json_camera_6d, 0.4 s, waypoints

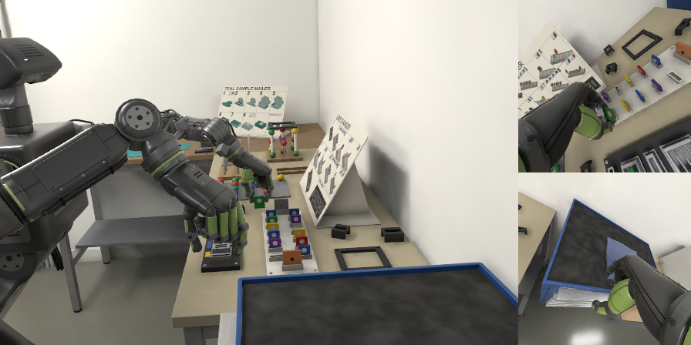R -66 116 719, 6 95 30, 94 4 -33, 36, tips 15 12 124, 15 81 125, 7 44 74, -10 40 66, -21 39 60. L 1 72 1301, 7 95 30, -100 7 0, 13, tips 15 -27 124, 16 -66 125, 6 -43 65, -10 -41 58, -21 -40 53. Base. Camera 558, -6 -95 -29
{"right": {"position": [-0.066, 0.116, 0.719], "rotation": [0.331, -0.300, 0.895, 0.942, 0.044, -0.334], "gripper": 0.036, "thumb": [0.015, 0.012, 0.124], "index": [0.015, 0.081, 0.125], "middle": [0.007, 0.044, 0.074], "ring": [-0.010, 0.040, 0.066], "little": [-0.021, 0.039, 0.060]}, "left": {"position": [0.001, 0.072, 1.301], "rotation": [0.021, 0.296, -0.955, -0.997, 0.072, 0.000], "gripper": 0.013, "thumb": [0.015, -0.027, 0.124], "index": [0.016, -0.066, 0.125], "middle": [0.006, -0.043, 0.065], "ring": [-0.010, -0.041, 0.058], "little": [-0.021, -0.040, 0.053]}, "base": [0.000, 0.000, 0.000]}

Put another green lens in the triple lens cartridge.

{"right": {"position": [-0.065, 0.116, 0.719], "rotation": [0.331, -0.300, 0.895, 0.942, 0.044, -0.334], "gripper": 0.036, "thumb": [0.015, 0.012, 0.124], "index": [0.015, 0.081, 0.125], "middle": [0.007, 0.044, 0.074], "ring": [-0.010, 0.041, 0.066], "little": [-0.021, 0.039, 0.060]}, "left": {"position": [-0.076, 0.073, 1.320], "rotation": [0.021, 0.292, -0.956, -0.998, 0.061, -0.003], "gripper": 0.000, "thumb": [0.016, -0.044, 0.120], "index": [0.017, -0.049, 0.120], "middle": [0.006, -0.044, 0.064], "ring": [-0.010, -0.042, 0.056], "little": [-0.021, -0.041, 0.052]}, "base": [0.000, 0.000, -0.001]}
